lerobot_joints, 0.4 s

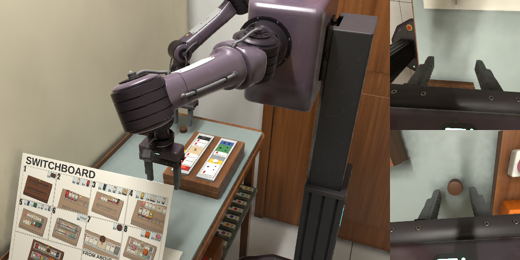R joints 77 39 -115 86 -57 -7 46, 464 -221 62, -1 0 -100, 100 1 -1, 48. L joints 96 71 -123 134 -69 -17 -120, 294 260 181, 0 0 -100, 100 2 0, 70. Torso joints 846. Base. Camera -171 1081 935, 35 -77 -53, -91 -40 -1
{"right_j1.pos": 77.4, "right_j2.pos": 39.4, "right_j3.pos": -114.9, "right_j4.pos": 85.8, "right_j5.pos": -56.5, "right_j6.pos": -7.2, "right_j7.pos": 45.9, "right_grip.pos": 43, "left_j1.pos": 96.4, "left_j2.pos": 71.2, "left_j3.pos": -123.1, "left_j4.pos": 134.2, "left_j5.pos": -68.5, "left_j6.pos": -17.1, "left_j7.pos": -119.9, "left_grip.pos": 63, "t1.pos": 845.8, "forward.pos": 0.0, "left.pos": 0.0, "turn_left.pos": 0.0}

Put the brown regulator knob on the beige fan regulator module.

{"right_j1.pos": 75.3, "right_j2.pos": 38.1, "right_j3.pos": -115.2, "right_j4.pos": 83.3, "right_j5.pos": -54.6, "right_j6.pos": -7.9, "right_j7.pos": 45.4, "right_grip.pos": 43, "left_j1.pos": 96.4, "left_j2.pos": 71.2, "left_j3.pos": -123.1, "left_j4.pos": 134.2, "left_j5.pos": -68.5, "left_j6.pos": -17.0, "left_j7.pos": -119.9, "left_grip.pos": 63, "t1.pos": 845.8, "forward.pos": 0.0, "left.pos": 0.0, "turn_left.pos": 0.0}
